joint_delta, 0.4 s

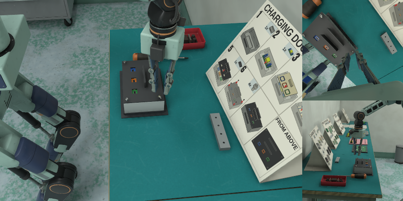R joints 57 52 63 102 -54 62 -41, 514 -123 110, 0 -1 -100, 92 -40 0, 22. Torso joints 355. Base. Camera 435 -707 687, 6 67 -74, 100 -8 0

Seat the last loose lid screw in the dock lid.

R491526482506470480518504 T501 B500500500
